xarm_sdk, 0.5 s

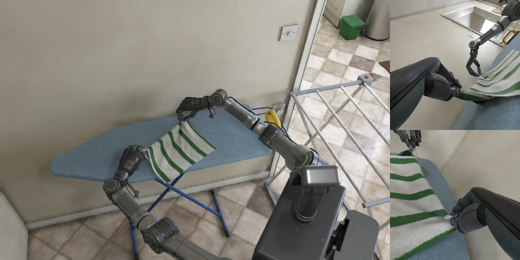R 790 -493 935, 33 10 -94, 85 41 34, 0, tips 18 51 146, 25 67 148, 5 65 148, -15 61 144, -33 64 129. L 816 -160 984, 31 -80 -52, 20 59 -79, 0, tips 17 -49 148, 27 -61 150, 4 -58 150, -15 -57 145, -32 -60 130. Camera 76 652 2313, 33 -59 -74, -87 -50 1
right.set_servo_cartesian([790.2, -493.1, 934.8, 160.0, 3.1, 114.5])
right.set_gripper_position(0)
right.move_thumb(18.3, 51.1, 146.0)
right.move_index(25.0, 67.0, 148.5)
right.move_middle(4.9, 64.7, 148.1)
right.move_ring(-14.7, 60.7, 144.3)
right.move_little(-32.9, 64.2, 129.3)
left.set_servo_cartesian([815.9, -160.4, 984.0, -123.4, 19.8, -171.6])
left.set_gripper_position(0)
left.move_thumb(17.1, -49.4, 148.4)
left.move_index(26.8, -60.7, 149.9)
left.move_middle(4.0, -58.5, 150.1)
left.move_ring(-14.8, -57.5, 145.0)
left.move_little(-32.4, -59.8, 130.1)

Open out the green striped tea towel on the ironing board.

right.set_servo_cartesian([800.7, -503.1, 923.7, 159.9, 3.6, 114.0])
right.set_gripper_position(1)
right.move_thumb(19.1, 60.6, 142.8)
right.move_index(24.8, 60.1, 146.4)
right.move_middle(5.2, 62.6, 147.0)
right.move_ring(-14.7, 61.0, 144.4)
right.move_little(-33.0, 64.2, 129.3)
left.set_servo_cartesian([822.8, -167.9, 985.9, -123.7, 20.2, -170.0])
left.move_thumb(20.0, -67.0, 142.0)
left.move_index(24.3, -48.5, 145.7)
left.move_middle(5.5, -51.9, 146.6)
left.move_ring(-14.8, -58.0, 145.0)
left.move_little(-32.3, -60.4, 130.0)
